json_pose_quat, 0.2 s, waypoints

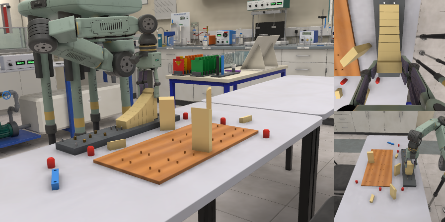R 464 -72 876, -1 1 -100, -100 1 1, 53. Base. Camera 1316 -994 1081, -63 75 -22, 77 64 -4
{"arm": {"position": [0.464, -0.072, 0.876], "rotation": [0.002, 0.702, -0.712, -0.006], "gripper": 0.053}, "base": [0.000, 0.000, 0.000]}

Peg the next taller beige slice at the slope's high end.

{"arm": {"position": [0.464, -0.072, 0.871], "rotation": [0.001, 0.702, -0.712, -0.005], "gripper": 0.040}}
